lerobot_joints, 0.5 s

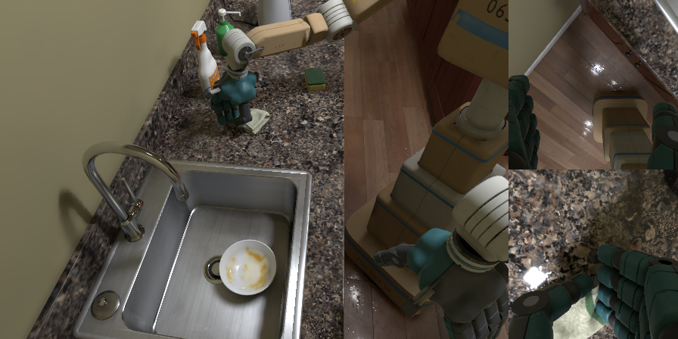R joints 29 36 68 -153 92 -95, 581 -506 904, 11 -12 -99, -1 -99 12, 4, tips 0 -14 177, 43 16 182, 14 16 182, -14 16 182, -43 16 182. L joints 53 15 64 18 -115 99, 651 242 1036, 0 0 -100, 0 -100 0, 156, tips 0 97 180, 43 -93 183, 14 -93 183, -14 -93 183, -43 -93 183. Torso joints 630. Camera 974 258 1650, -32 -56 -77, -81 58 -8
{"right_j1.pos": 29.2, "right_j2.pos": 35.8, "right_j3.pos": 67.6, "right_j4.pos": -152.7, "right_j5.pos": 92.4, "right_j6.pos": -94.8, "right_grip.pos": 2, "right_thumb_x.pos": 0.0, "right_thumb_y.pos": -13.6, "right_thumb_z.pos": 177.1, "right_index_x.pos": 42.7, "right_index_y.pos": 15.9, "right_index_z.pos": 182.3, "right_middle_x.pos": 14.2, "right_middle_y.pos": 15.9, "right_middle_z.pos": 182.3, "right_ring_x.pos": -14.2, "right_ring_y.pos": 15.9, "right_ring_z.pos": 182.3, "right_little_x.pos": -42.7, "right_little_y.pos": 15.9, "right_little_z.pos": 182.3, "left_j1.pos": 52.7, "left_j2.pos": 15.2, "left_j3.pos": 64.1, "left_j4.pos": 17.6, "left_j5.pos": -114.8, "left_j6.pos": 99.4, "left_grip.pos": 100, "left_thumb_x.pos": 0.0, "left_thumb_y.pos": 96.6, "left_thumb_z.pos": 180.2, "left_index_x.pos": 42.7, "left_index_y.pos": -93.4, "left_index_z.pos": 183.4, "left_middle_x.pos": 14.2, "left_middle_y.pos": -93.4, "left_middle_z.pos": 183.4, "left_ring_x.pos": -14.2, "left_ring_y.pos": -93.4, "left_ring_z.pos": 183.4, "left_little_x.pos": -42.7, "left_little_y.pos": -93.4, "left_little_z.pos": 183.4, "t1.pos": 629.6}

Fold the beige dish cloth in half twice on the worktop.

{"right_j1.pos": 29.4, "right_j2.pos": 36.9, "right_j3.pos": 69.6, "right_j4.pos": -151.6, "right_j5.pos": 94.3, "right_j6.pos": -94.1, "right_grip.pos": 21, "right_thumb_x.pos": 0.0, "right_thumb_y.pos": -33.1, "right_thumb_z.pos": 180.1, "right_index_x.pos": 42.7, "right_index_y.pos": 28.5, "right_index_z.pos": 183.3, "right_middle_x.pos": 14.2, "right_middle_y.pos": 28.5, "right_middle_z.pos": 183.3, "right_ring_x.pos": -14.2, "right_ring_y.pos": 28.5, "right_ring_z.pos": 183.3, "right_little_x.pos": -42.7, "right_little_y.pos": 28.5, "right_little_z.pos": 183.3, "left_j1.pos": 52.6, "left_j2.pos": 15.2, "left_j3.pos": 64.3, "left_j4.pos": 17.7, "left_j5.pos": -114.9, "left_j6.pos": 99.4, "left_grip.pos": 100, "left_thumb_x.pos": 0.0, "left_thumb_y.pos": 96.6, "left_thumb_z.pos": 180.2, "left_index_x.pos": 42.7, "left_index_y.pos": -93.4, "left_index_z.pos": 183.4, "left_middle_x.pos": 14.2, "left_middle_y.pos": -93.4, "left_middle_z.pos": 183.4, "left_ring_x.pos": -14.2, "left_ring_y.pos": -93.4, "left_ring_z.pos": 183.4, "left_little_x.pos": -42.7, "left_little_y.pos": -93.4, "left_little_z.pos": 183.4, "t1.pos": 629.6}
